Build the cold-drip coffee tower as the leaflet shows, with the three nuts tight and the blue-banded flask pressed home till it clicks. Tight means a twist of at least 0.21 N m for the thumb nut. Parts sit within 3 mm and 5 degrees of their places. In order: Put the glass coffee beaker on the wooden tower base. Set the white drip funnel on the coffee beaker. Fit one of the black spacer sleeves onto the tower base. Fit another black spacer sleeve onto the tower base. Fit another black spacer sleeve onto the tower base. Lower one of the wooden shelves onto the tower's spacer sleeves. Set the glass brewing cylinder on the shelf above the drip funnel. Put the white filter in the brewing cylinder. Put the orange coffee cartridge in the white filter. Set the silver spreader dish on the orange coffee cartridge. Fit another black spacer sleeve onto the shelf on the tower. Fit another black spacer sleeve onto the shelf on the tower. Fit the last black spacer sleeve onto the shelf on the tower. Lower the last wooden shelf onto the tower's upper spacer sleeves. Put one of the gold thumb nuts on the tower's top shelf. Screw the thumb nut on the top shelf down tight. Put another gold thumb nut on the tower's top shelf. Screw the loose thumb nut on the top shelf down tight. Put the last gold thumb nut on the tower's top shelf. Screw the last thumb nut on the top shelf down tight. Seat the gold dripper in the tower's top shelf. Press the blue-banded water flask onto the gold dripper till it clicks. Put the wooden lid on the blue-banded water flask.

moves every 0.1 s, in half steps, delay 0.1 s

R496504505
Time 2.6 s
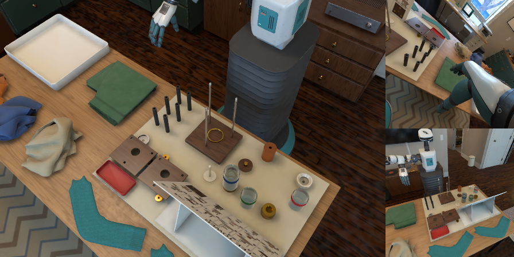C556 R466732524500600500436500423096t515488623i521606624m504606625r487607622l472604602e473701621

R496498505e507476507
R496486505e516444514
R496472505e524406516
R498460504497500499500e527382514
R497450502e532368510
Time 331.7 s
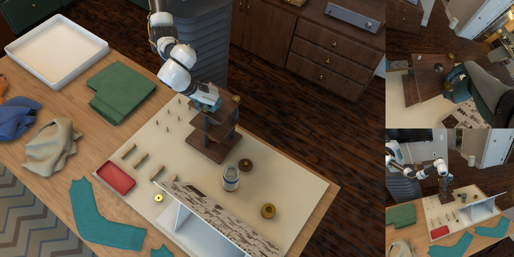C556 R504728426500600500599500510023t516526625i524564625m506564625r490540566l479539559e466708492

R500500504500592500500t503530488i498487495m500488494l501500497
R502500502500604500500t504529489i498486496m499487495r500500497l501500497
R502500502498610500500i497485495m499486494r500500497
R502500502498610500500l500500498
R502500502500612502500t504527489i497486495r500500497l500500498
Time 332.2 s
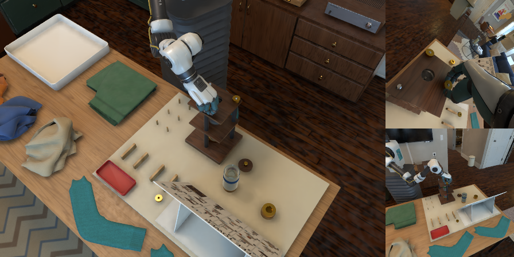C556 R504728426501600500572500430019t514530624i524563625m506564625r490540561l479539555e465724502

R502500502502610502500
R502500502500612502500t504526490i498487495m500488495r500501497l500501498
R502500502500612502500i498487496l500501498
R502500502500610502500t504526491
R502500502502610502500t504525491r500501499l500501499
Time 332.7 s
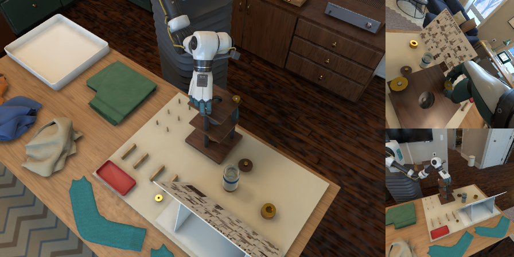C556 R504728426502600500479500402019t514529624i524563625m506563625r490541558l479540552e485727511

R502500502502610504500i498488496m499489496
R502500502502610504500
R500500504500592502500t503515496i499493498m500493498
R500500504500556502500t501502500i500499500m501499500
R500500504502508500500t501498500i500502500m501501500
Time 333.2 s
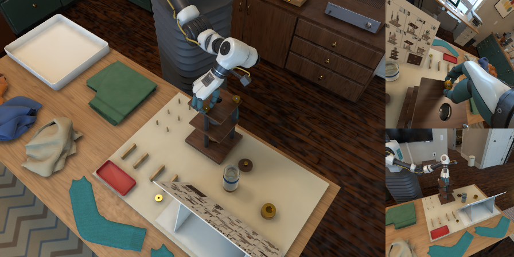C556 R504728426500600499410500456020t513529624i524563625m506564625r490541557l478541551e497712506

R500500504502452500500t501497500i500504500m500504500
R500502504500412500500t501496500i500505500m500504500
R500500504500394500500
R500500504500390500500r500499502l500499502
R500500502500388500500t501499500m500501500r500498503l501498503
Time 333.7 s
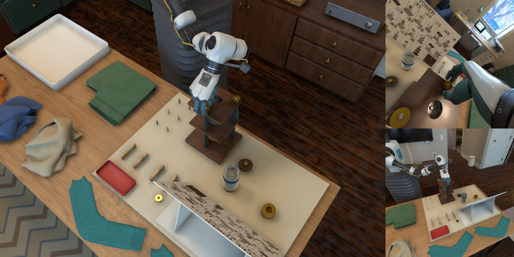C556 R504727426501600500451501413030t514524624i524568625m506569625r490541557l478541551e493721510

R502500502498388500500t501500500i499501500r500499506l500499505
R502500502498386500500m500501500r500500504
R502500504500388500500r500500503l500500502
R500500504502388500500r500500502l500500502
R500500502502386498500
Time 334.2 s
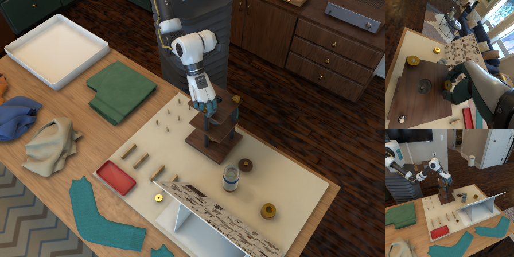C556 R504728426499600500549500413031t515524624i523569625m506570625r491540563l478539557e475728508

R500500502502386498500r500500502l500500502
R500500502502388498500
R500500502502394498500r499500502l501500502
R500500502502402498500
R500500504500432498500
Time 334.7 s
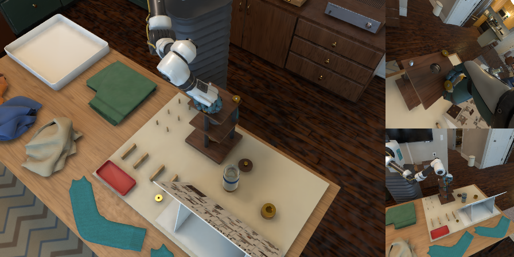C556 R504728426499600500600501495031t515524624i523570625m506570625r490540566l479539559e464715495

R502498504500472498500
hold
R500500504500500500500
R500500504
hold
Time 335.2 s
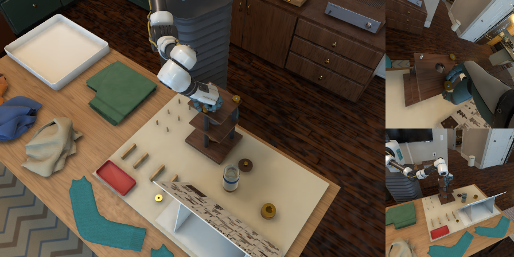C556 R504728426500600500599500516031t515524624i523570625m506570625r490540566l479539560e467707492

R500502502
Rt500503500i500497500m500496500
Rt500504500i500495500m500495500
Rt500504500m500495500
Rt500504500i500495500m500495500
R500502504500502500500t500499500i500499500m500499500
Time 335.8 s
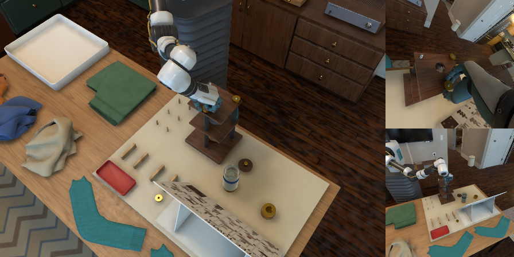C556 R504728426500600500599500516024t515527624i523566626m506566626r490540566l479539560e467707492

R500502504500526500500t501509498i500495499m500495498r500501499l500500499
R500502504500556500500t502521493i499491496m499490495r500500497l500500497
R500500504500572500500t504531488i498486495m499485493
R500500504500574500500r500500497
R502500502500576500500i497486495m499485493r500500497l501501498
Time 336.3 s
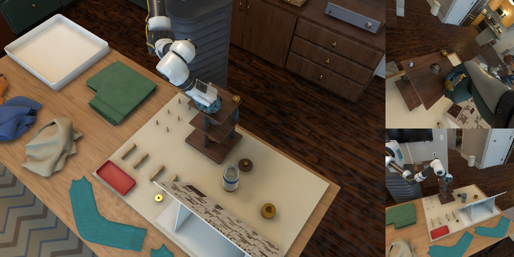C556 R504728426500600500597500476019t513530623i524564625m506564625r490540564l479539557e463716496

R502500502500576500500i497485495l501501498
R502500502500576500500r500500497l501501498
R502500502500576502500m500485494r500501497l500500498
R500500502500576502500
R500500502498574502500t508528489r500501497l500500498
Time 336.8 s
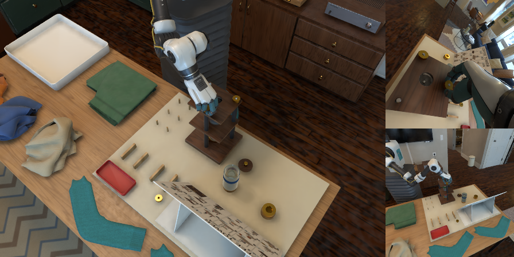C556 R504728426501600501559500419018t511530623i524563625m505564625r490540560l479541554e468726505

R498500502498560502500
R500500502500484500500t511528489m500484493r500501498l500501498
hold
hold
Rt508529489r500501499l500501499
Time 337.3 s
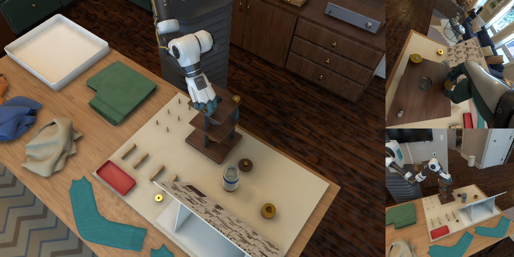C556 R504728426501600500548500412019t513529624i524563625m506563625r490542557l478541552e472728507

hold
Rt506521493i498490497m499490496
Rt502506499i499497499m500497499l500499500
Rt500499500i500501500m500501500r500499501l500499501
Rt500497500i500503500m501503500
Rt501495500i500505500m500505500
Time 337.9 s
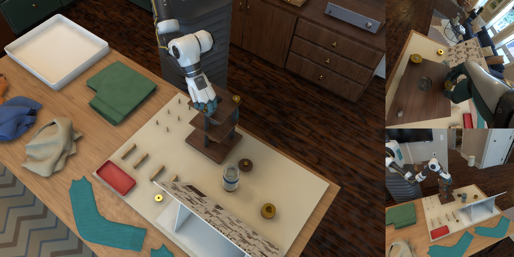C556 R504728426501600500548500412022t513528624i524564625m506565625r490542556l478541552e472728507

Rt502494500i500507500m500506500r500499502l500500501
Rt502496500i500505500r500499506l501497503
Ri500502500m500502500l501499503
Rt501500500l501498504
Rr500500502l501499503
